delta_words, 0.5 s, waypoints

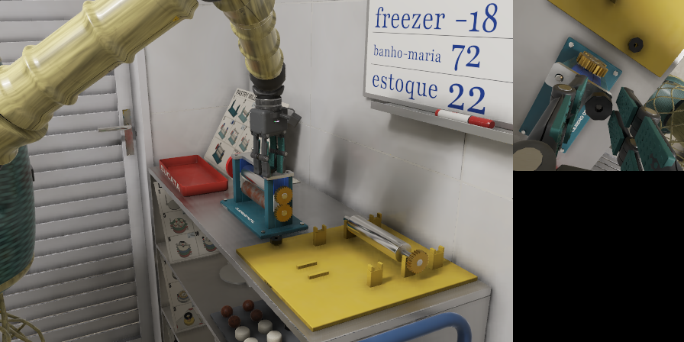R 26 369 1202, 1 100 -1, -76 0 -66, 37. Base. Camera 546, -1 30 95, 100 2 0

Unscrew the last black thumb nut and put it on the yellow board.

R right 0 cw 8 close 23 B500500500
